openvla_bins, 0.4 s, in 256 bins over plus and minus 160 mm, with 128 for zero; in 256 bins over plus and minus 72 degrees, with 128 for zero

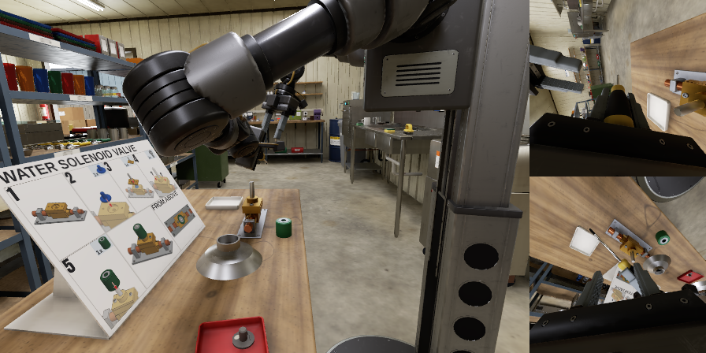R 18 -136 892, -32 95 3, 68 25 -69, 55. L -19 -65 857, 20 12 97, -31 95 -6, 30. Camera 336, -3 -97 -23

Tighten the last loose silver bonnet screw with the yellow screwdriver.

122 127 111 140 87 127 126 128 128 128 128 128 128 1
